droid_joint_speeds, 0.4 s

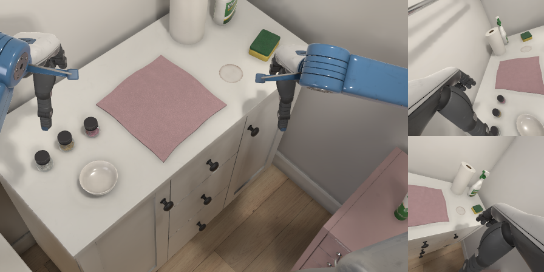R joints 78 25 -76 115 46 -98 80, 686 20 995, 0 0 -100, 100 0 0, 136, tips 21 -15 175, 30 148 177, 6 149 178, -18 150 173, -40 147 146. L joints 18 61 12 118 62 -95 19, 621 536 1060, 0 0 -100, -100 0 0, 136, tips 21 15 175, 30 -148 177, 6 -149 178, -18 -150 173, -40 -147 146. Torso joints 336. Camera -27 276 1908, 54 -7 -84, 0 -100 8

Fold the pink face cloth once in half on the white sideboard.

[0.00, -0.05, -0.01, -0.03, -0.01, -0.04, 0.05, 0.03, 0.000, 0.017, 0.002, 0.000, -0.017, 0.003, 0.000, -0.017, 0.000, 0.000, -0.018, 0.000, 0.000, -0.012, 0.007, 0.02, -0.01, -0.04, -0.03, 0.01, 0.03, -0.04, 0.03, 0.000, -0.018, 0.003, 0.000, 0.018, 0.003, 0.000, 0.017, 0.000, 0.000, 0.018, 0.000, 0.000, 0.012, 0.007, 0.000]
